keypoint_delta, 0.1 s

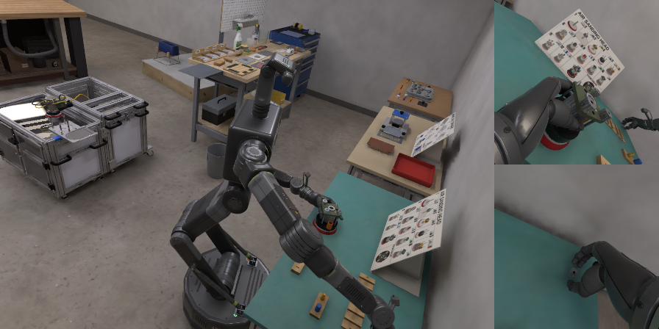R 575 995 445, -1 100 0, 69 1 -72, 35, tips 14 22 124, 24 72 125, 6 72 125, -10 40 66, -22 39 60. L 515 945 1059, 13 9 -99, -99 -1 -13, 55, tips 3 -12 126, 28 -87 128, 2 -78 132, -13 -118 118, -30 -109 99. Base. Camera 1840, 8 56 82, 99 -14 0

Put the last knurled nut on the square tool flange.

R499506500501501500501501500t500500500i500500500m500500500r500500499l500500500 L499500498515499503486498498t503467497i497521499m500512497r500500500l499499499 B500500500
